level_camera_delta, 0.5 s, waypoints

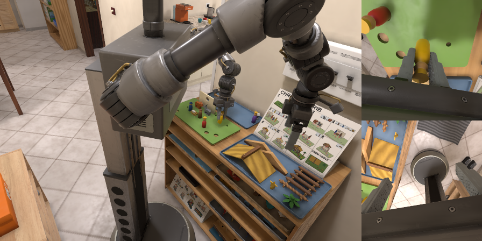R 364 452 556, 0 100 0, -34 0 -94, 110. L 267 767 1083, -5 98 -19, 95 10 28, 23. Base. Camera 862, 2 59 80, 100 -4 0

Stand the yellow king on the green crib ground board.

R500501500500500500500 L472516419497518505477 B500500500
